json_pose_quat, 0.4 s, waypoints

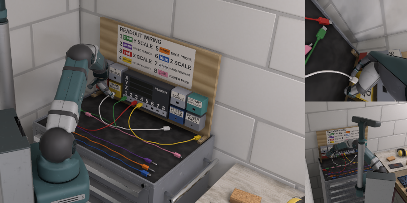R 462 602 71, 48 -7 -87, -6 99 -11, 23, tips 12 2 124, 20 40 115, 5 40 64. Base. Camera -255 -1235 1118, 41 78 -48, 90 -43 6
{"arm": {"position": [0.462, 0.602, 0.071], "rotation": [0.246, -0.043, 0.967, -0.047], "gripper": 0.023, "thumb": [0.012, 0.002, 0.124], "index": [0.020, 0.040, 0.115], "middle": [0.005, 0.040, 0.064]}, "base": [0.000, 0.000, 0.000]}

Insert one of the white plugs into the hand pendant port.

{"arm": {"position": [0.467, 0.606, 0.066], "rotation": [0.247, -0.043, 0.967, -0.046], "gripper": 0.024, "thumb": [0.012, 0.002, 0.123], "index": [0.020, 0.042, 0.116]}, "base": [0.000, 0.000, -0.001]}
